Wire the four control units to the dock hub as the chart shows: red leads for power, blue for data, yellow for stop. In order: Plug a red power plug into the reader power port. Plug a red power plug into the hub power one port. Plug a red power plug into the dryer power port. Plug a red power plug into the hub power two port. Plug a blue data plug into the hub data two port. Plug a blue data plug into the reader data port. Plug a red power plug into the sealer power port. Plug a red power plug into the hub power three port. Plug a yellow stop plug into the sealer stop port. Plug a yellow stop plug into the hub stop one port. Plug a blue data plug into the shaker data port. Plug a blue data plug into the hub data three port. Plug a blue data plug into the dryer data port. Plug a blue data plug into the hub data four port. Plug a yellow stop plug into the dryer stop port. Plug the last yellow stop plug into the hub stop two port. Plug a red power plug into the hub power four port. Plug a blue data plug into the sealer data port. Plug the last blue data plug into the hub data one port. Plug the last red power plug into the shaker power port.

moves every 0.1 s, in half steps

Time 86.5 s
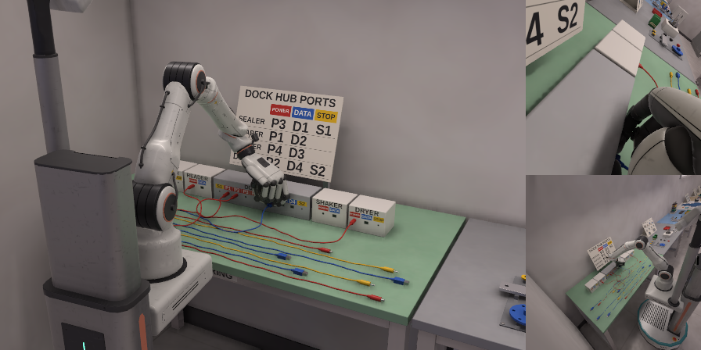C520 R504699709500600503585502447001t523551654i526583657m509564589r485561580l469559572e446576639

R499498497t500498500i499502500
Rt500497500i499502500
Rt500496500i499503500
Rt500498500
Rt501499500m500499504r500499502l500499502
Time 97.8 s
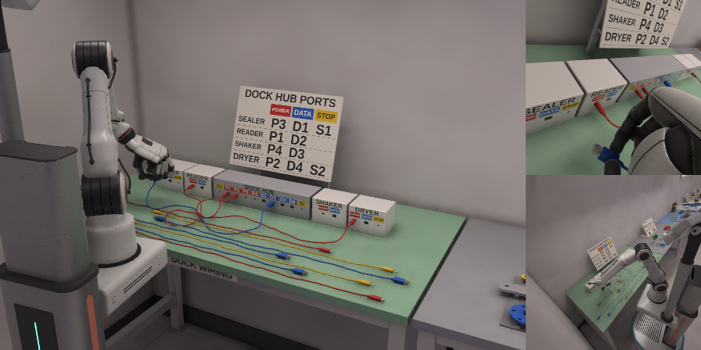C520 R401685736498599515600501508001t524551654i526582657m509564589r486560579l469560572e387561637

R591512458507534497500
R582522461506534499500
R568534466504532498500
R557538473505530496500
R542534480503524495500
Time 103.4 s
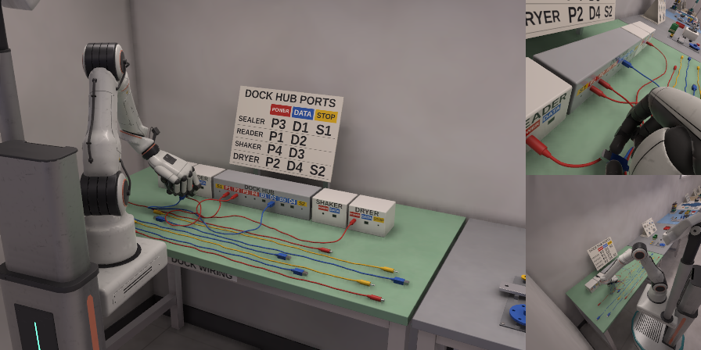C520 R427696725508597522594500467001t521551654i526582657m509564589r485561580l469560572e392564642

R501490498497506501500
R499482497497510501500
R493474496496518502500
R483472489496526502500
R466478482495532504500
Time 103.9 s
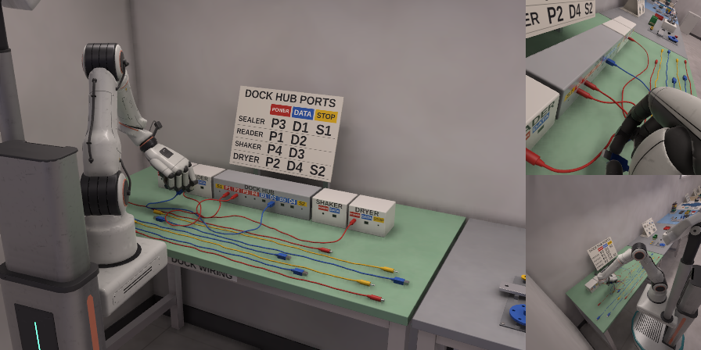C520 R425691724509598518589500455001t521551654i526582657m509564589r485561580l469560572e391564643

R452486475492534504500
R441494470492536504500
R437500465492536504500
R434504463493536507500
R437506465494536508500
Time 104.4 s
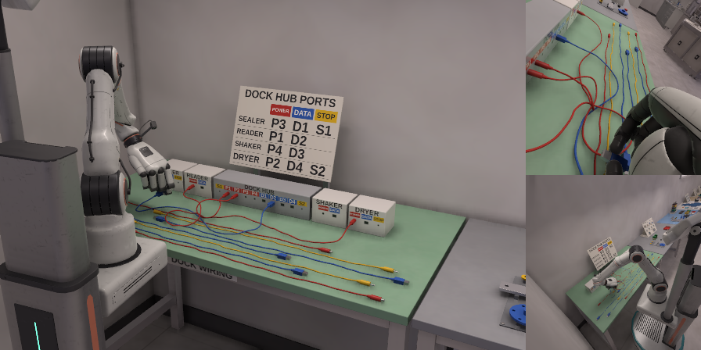C520 R410690716510599509569500428001t521551654i526582657m509564589r485561580l469560572e387566647

R445512468494536508500
R454518472494536508500
R466526479494536508500
R475532483496538509500
R483536486496538509500
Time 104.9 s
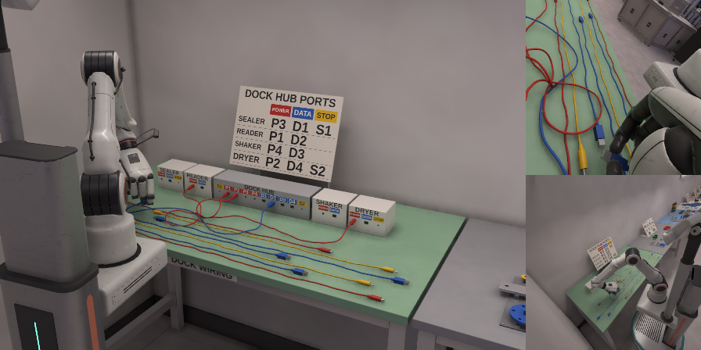C520 R397697709506600502538500407001t521551654i526582657m509564589r485561580l469560572e386571653

R485536487498536511500
R488536489499530509500
R491532492500526507500
R494526494501518506500
R496520495499508504500
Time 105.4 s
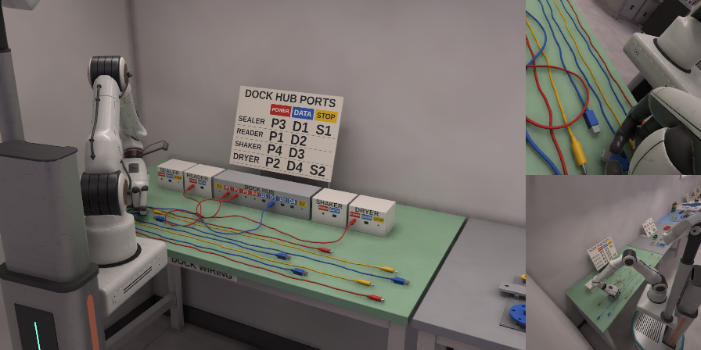C520 R394705707501600500515500401001t521551654i526582658m509564589r485561580l469560572e389575659

R499514494501504503500
R502506497
R502500497
hold
hold
Rt503512494i502487493
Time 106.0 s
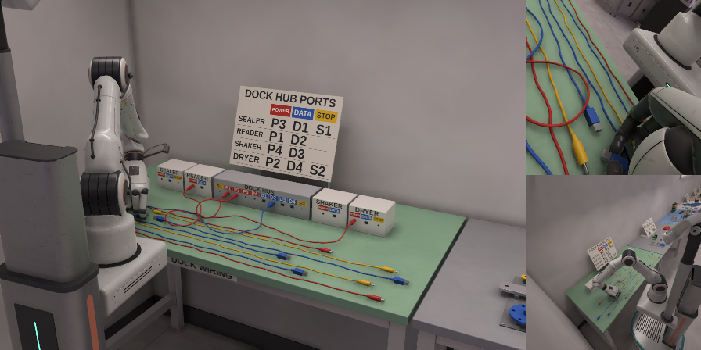C520 R394707707500600500514500401001t521551654i526582658m509564589r485561580l469560572e389576660

Rt501500500i500499500
Rt500499500i500501500
Rt500498500i500502500
Rt500498500i500502500
Rt500497500i500502500
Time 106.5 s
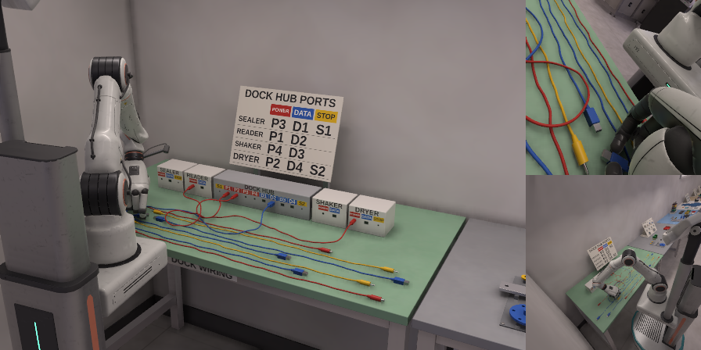C520 R394707707500600500514500401005t521548654i526585658m509564589r485561580l469560572e389576660

Rt500496500i500504500
Rt500497500i500503499
Rt500499500
Rt500501500r501500500l499500500
Rm500499502r501499501l499499501
